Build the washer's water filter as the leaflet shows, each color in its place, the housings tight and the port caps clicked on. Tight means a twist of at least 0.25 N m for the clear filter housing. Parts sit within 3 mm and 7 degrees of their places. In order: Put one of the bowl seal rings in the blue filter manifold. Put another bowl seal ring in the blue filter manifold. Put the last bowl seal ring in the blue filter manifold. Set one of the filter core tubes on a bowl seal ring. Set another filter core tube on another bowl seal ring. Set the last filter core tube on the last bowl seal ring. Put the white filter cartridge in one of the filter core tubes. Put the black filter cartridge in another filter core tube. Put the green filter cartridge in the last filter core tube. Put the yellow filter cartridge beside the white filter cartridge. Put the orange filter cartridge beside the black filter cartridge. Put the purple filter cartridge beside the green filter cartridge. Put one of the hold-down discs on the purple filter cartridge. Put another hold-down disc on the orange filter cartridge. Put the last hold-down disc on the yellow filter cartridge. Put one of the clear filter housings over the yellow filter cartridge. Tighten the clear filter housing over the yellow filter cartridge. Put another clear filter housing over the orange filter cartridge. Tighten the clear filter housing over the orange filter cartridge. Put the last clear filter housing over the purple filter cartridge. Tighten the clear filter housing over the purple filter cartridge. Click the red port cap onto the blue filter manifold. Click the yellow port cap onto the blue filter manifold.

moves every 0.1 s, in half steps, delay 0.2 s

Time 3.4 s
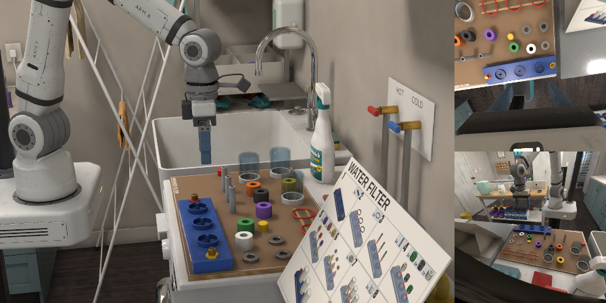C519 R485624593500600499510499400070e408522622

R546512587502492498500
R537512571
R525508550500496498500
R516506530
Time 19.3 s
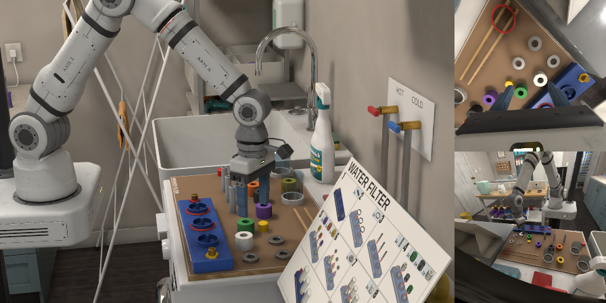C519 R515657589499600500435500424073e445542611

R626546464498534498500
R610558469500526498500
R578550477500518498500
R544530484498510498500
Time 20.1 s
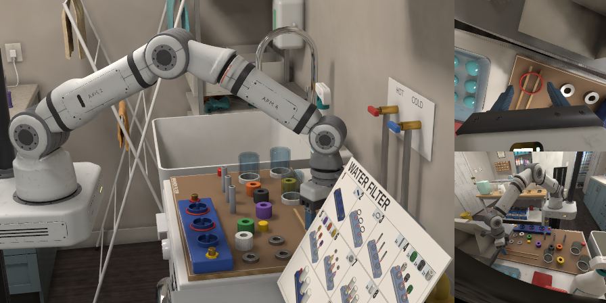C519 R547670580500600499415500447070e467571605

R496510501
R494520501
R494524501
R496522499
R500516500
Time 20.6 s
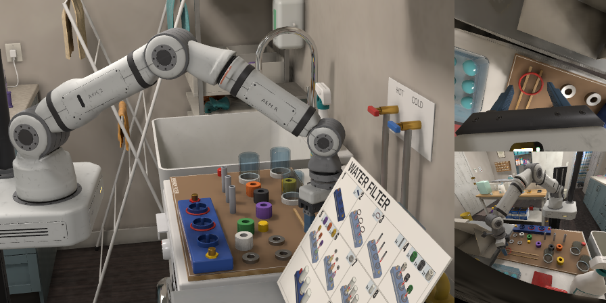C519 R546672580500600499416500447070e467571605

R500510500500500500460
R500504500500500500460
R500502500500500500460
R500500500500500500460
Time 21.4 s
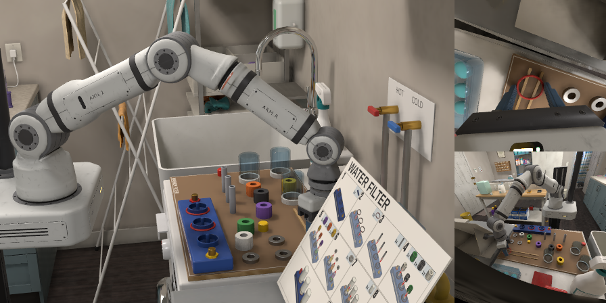C519 R546676580500600499416500447057e468572604

R496462501
R475438501500496500500
R453424499500488500500
R419440498500480500500
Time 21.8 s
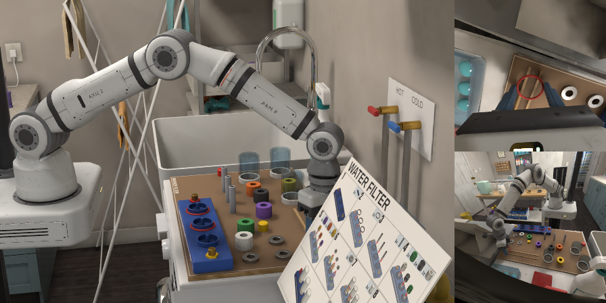C519 R545670580500600499416500446057e465567605

R393468497500472500500
R380488496498466500500
R378496498496460499500
R376500497496456497500
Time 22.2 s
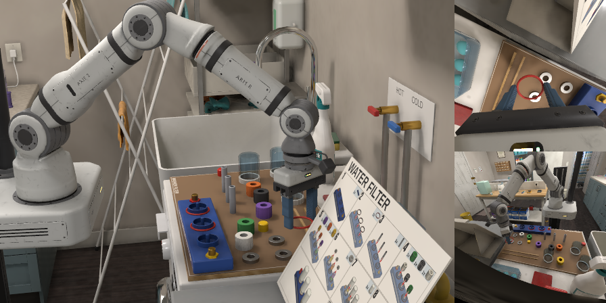C519 R526660579502600499426501433057e450548606

R376500495497456495500
R378500496495462495500
R386502497495468495500
R411504498497478495500
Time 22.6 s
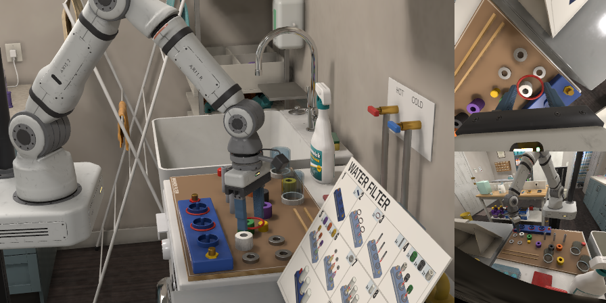C519 R500660579506600497451500413057e433535608

R440510496497486493500
R470518496
R490522498498498498500
R500520500
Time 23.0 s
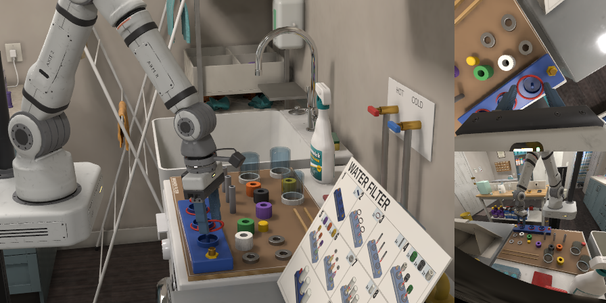C519 R482662578511599496465500406057e425531608

R500514500
R500506500
R500502500500500498500
hold
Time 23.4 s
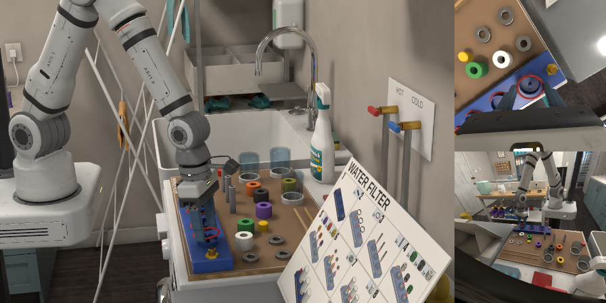C519 R482665578512599495465500406057e427532607

hold
hold
R500504500
R500508502
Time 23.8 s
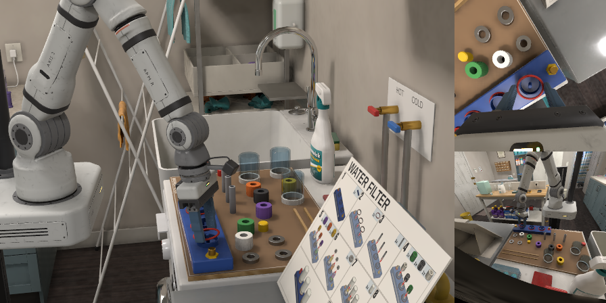C519 R482665578513599495465500406057e427532607

R502508500
R507504497
R507504497500500502500
R502506498501500504500
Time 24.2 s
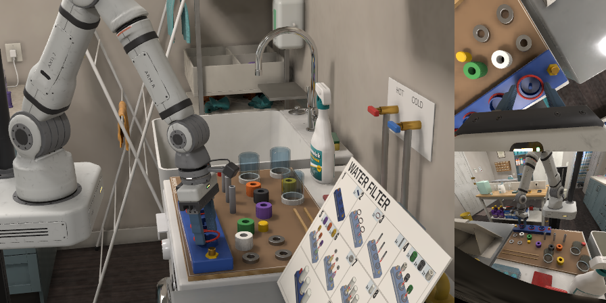C519 R483667578513599495465500406057e428533606

R502508500504500509500
R502510500505500513500
R500510500505500513500
R500510500504500509500
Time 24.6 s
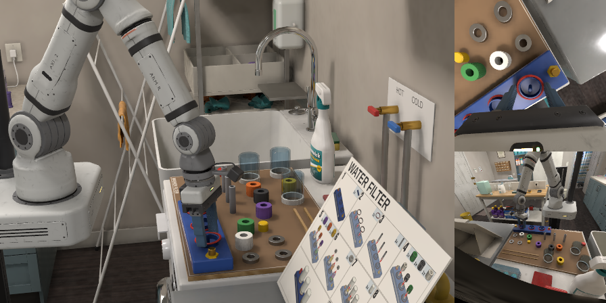C519 R483668578505600498465500406057e431535605

R498508500501500504500
hold
hold
R500500500
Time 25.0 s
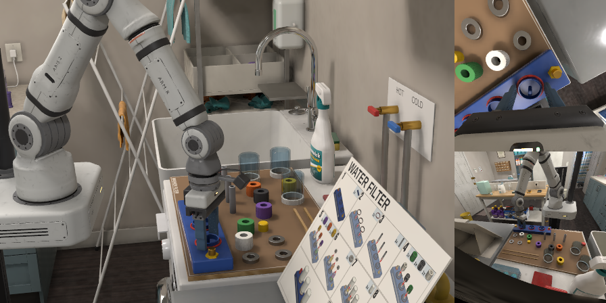C519 R482670578501600499465500406057e433536604

R500500500500500502514
R500500500500500502511
hold
hold
hold
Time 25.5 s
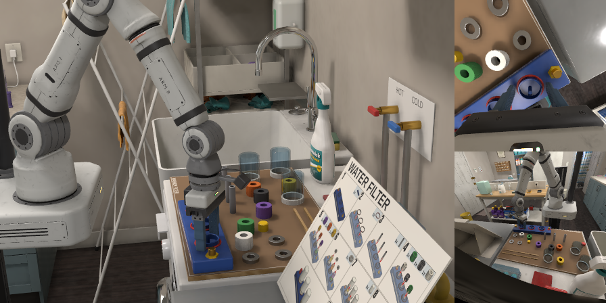C519 R483670578500600499465499406071e434537604

R500486500
R500466502
R500442510
R502428521502500500460
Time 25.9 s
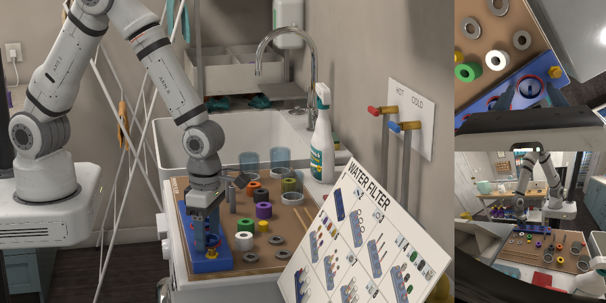C519 R483668578500600499465499406068e432535605

R507438548502500500460
R512464582500500500460
R517486609500500500468
R521496620
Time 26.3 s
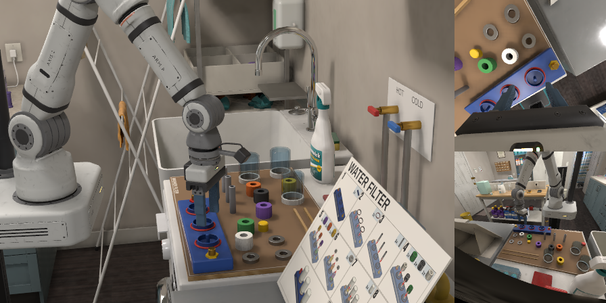C519 R483655585500600500465500406055e424529614

R520500624
R521500627
R519502626
R520502624
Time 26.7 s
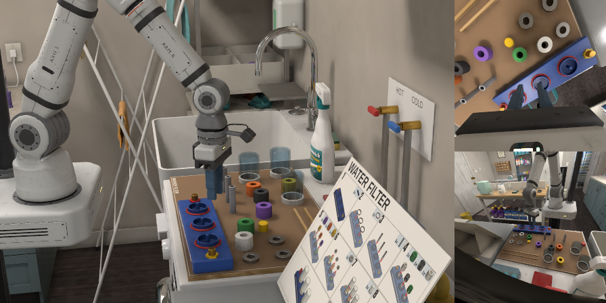C519 R488654611500600499465499406027e425528625

R519502620
R517502616
R514508595
R511516566
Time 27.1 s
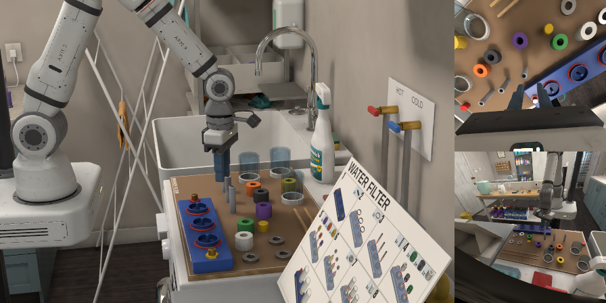C519 R492654638500600499465499406027e427529635

R507514534
hold
R500502502
hold
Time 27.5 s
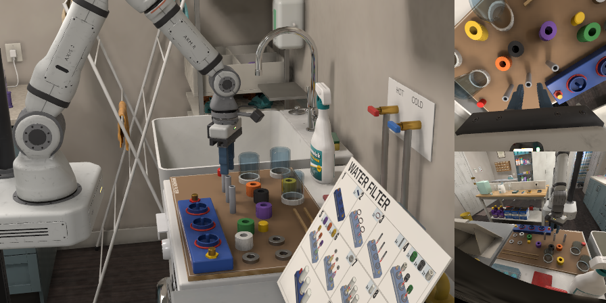C519 R493656650500600499465499406027e430531639

hold
R500516500
R500538500
R500554502
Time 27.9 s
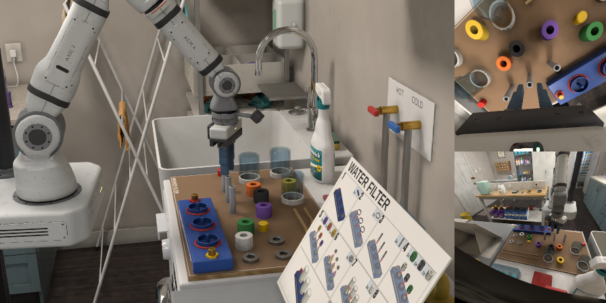C519 R494657650500600500465500406027e431531639

R500556502
R500542500
R502522500500500500473
R500508500
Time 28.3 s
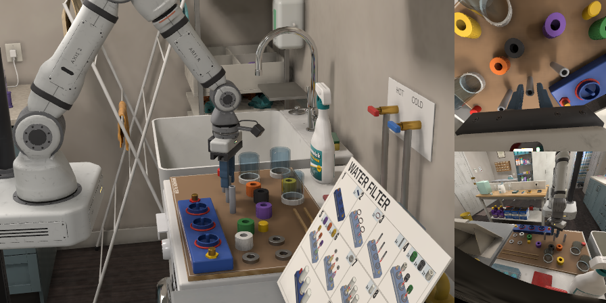C519 R493668650500600500465500406027e439536641

hold
hold
hold
hold
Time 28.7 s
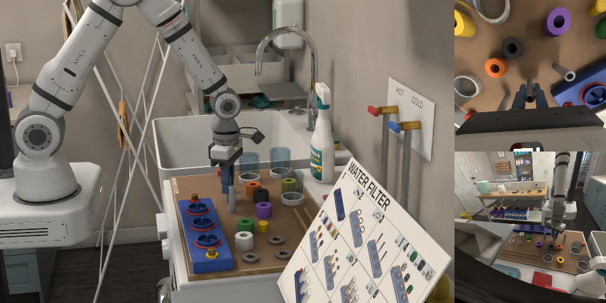C519 R493670650500600500465500406015e439536641

hold
R500488500
R500472500
R497448495
R492426488
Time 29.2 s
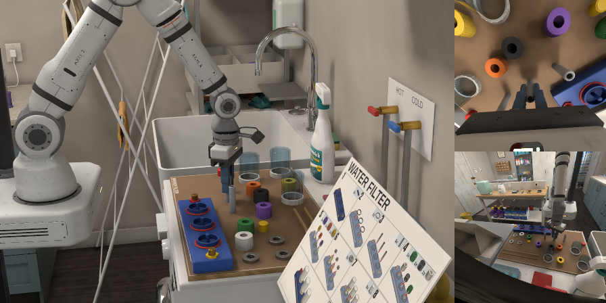C519 R494668650500600500465500406015e437535640

R478424467
R463442441
R449468418
R441488407
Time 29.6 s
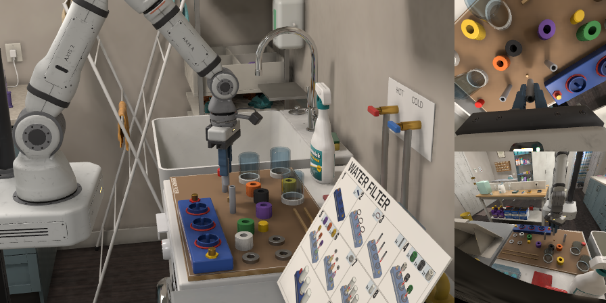C519 R490654645500600500465500406015e425528636

R445500411
R452506423
R466512446
R483518472
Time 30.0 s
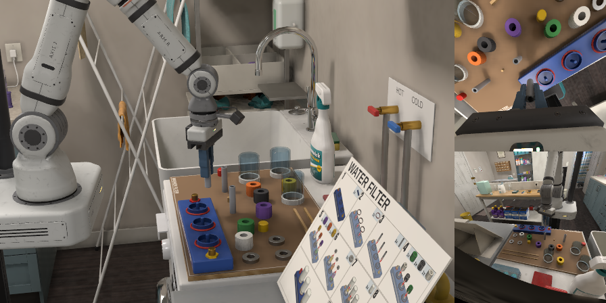C519 R479651627500600501465501406015e416524629

R494520491
R498516498
R500508500
R500502500
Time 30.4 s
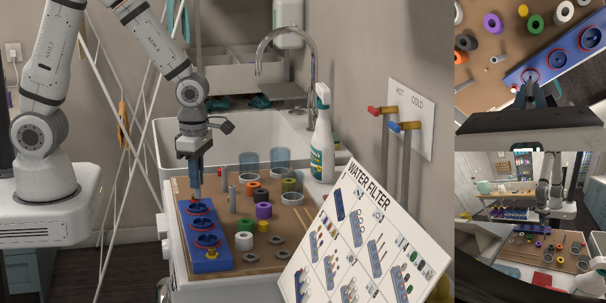C519 R475655621500600500465500406015e417525627

hold
hold
R500502500
R500504500
R498508502
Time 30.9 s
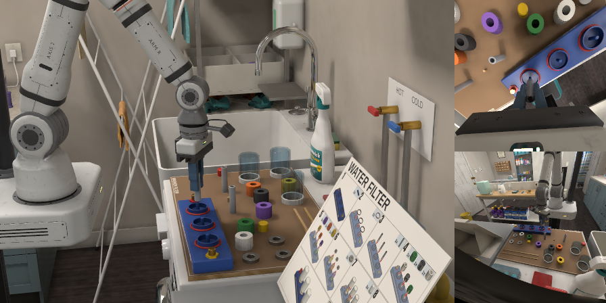C519 R475656621500600500465500406015e418525627

R498510500
R500510500
R500510500
R500510500
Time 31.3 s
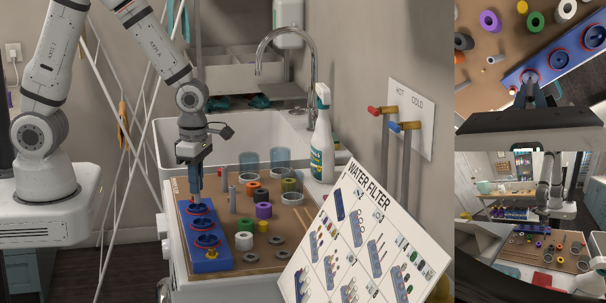C519 R475658621500600500465500406015e419525627

R500510500
R500510500
R500510500
R500508500
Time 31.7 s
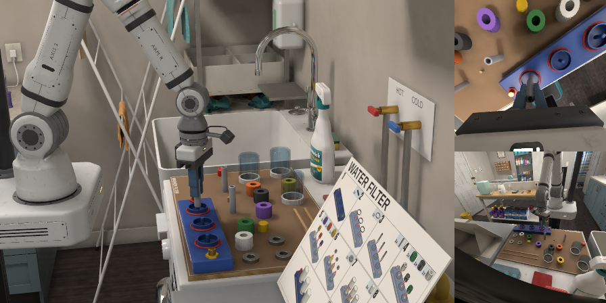C519 R475660621500600500465500406015e421526627

R500508500
R500508500
hold
hold
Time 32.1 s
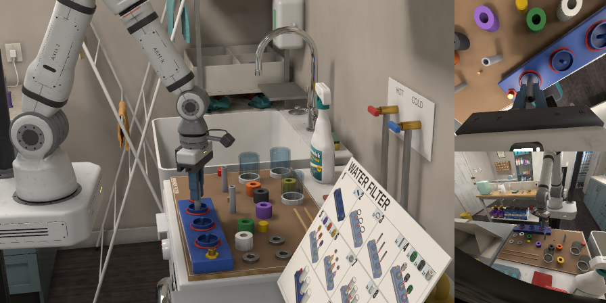C519 R475662621500600500465500406015e423527627

hold
R500500500500500500515
R500500500500500500510
hold
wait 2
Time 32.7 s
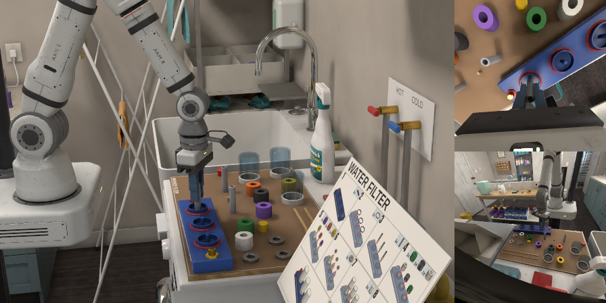C519 R475662621500600500465500406021e423527627

hold
R500494500
R498478500
R498456498
R498434500
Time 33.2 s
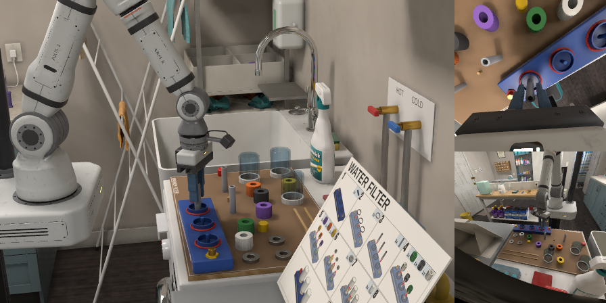C519 R475661621500600500465500406025e421526627

R501428504
R508448522
R516476544500500500505
R529494577
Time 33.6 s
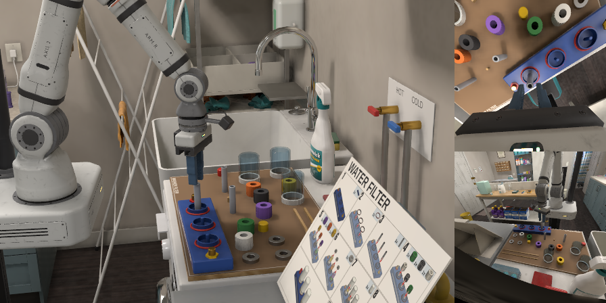C519 R475648622500600500465500406025e411523628

R536500603
R540504616
R541514619500500500497
R542532617
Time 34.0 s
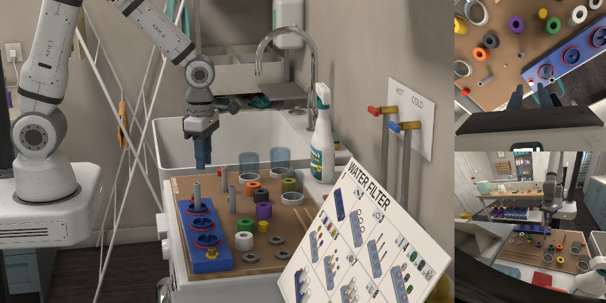C519 R482646640500600499465499406030e416524635

R537544608
R527542579
R517530548
R508516520
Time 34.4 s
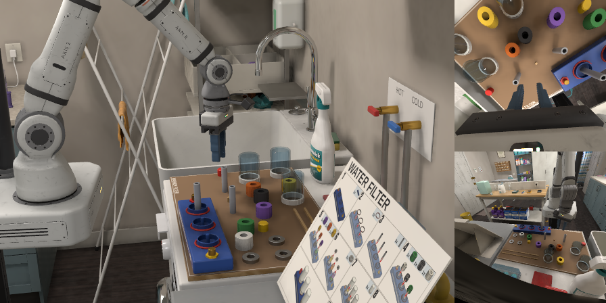C519 R490653664500600499465499406027e427530645

hold
hold
hold
R500524500
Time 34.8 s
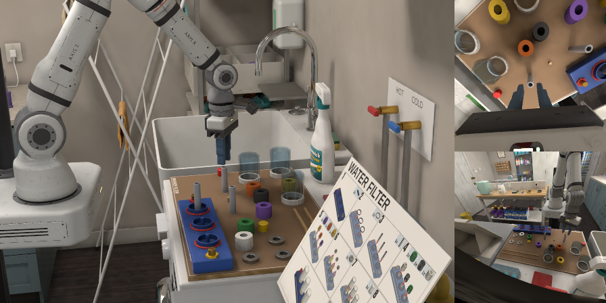C519 R491656668500600499465499406027e430531647

R500546500
R500558500
R500554500
R498536500
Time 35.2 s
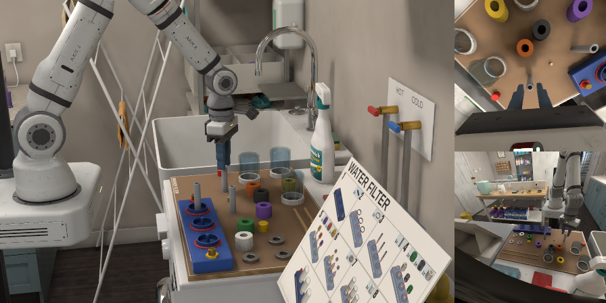C519 R491663668500600499465499406027e435535648

R500518500502500500473
R500506500
hold
hold
